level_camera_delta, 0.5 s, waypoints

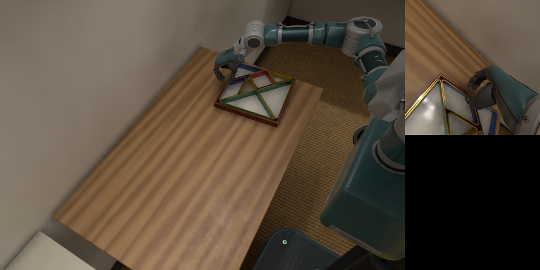R 68 832 872, 8 99 -6, -92 10 38, 20, tips 15 30 125, 24 65 125, 6 65 125, -10 40 66, -21 39 59. Camera 908, -2 81 59, 100 3 0

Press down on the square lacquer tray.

R511474489501501501512t500491500i500508500m500508500r500500500l501500500
